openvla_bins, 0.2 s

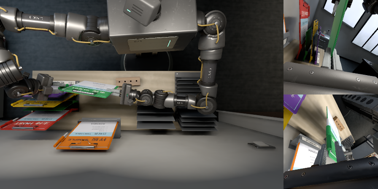R -389 -31 885, 48 1 88, 36 -91 -19, 23. L -181 -18 993, -99 -16 1, 15 -96 -23, 3. Base. Camera 2106, -1 -4 -100

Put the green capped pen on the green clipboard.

131 130 127 137 109 106 53 128 128 128 128 128 128 0 128 128 128
